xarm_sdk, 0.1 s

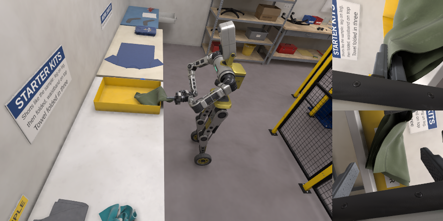R 396 -37 868, 91 41 4, -5 1 100, 105. L 494 67 928, 100 4 -7, -7 0 -100, 4. Base. Camera 645 1373 2010, -8 -72 -68, -99 2 11
right.set_servo_cartesian([395.6, -37.0, 867.5, 87.6, 1.4, 114.0])
right.set_gripper_position(813)
left.set_servo_cartesian([494.5, 67.4, 928.1, -93.9, 0.4, -87.9])
left.set_gripper_position(28)
base.move(0.0, 0.0, 0.0)

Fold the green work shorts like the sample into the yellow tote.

right.set_servo_cartesian([418.0, -31.6, 866.6, 88.2, 1.0, 113.0])
left.set_servo_cartesian([494.4, 67.5, 928.1, -93.8, 0.4, -87.9])
left.set_gripper_position(37)
base.move(-0.2, 0.0, 0.0)
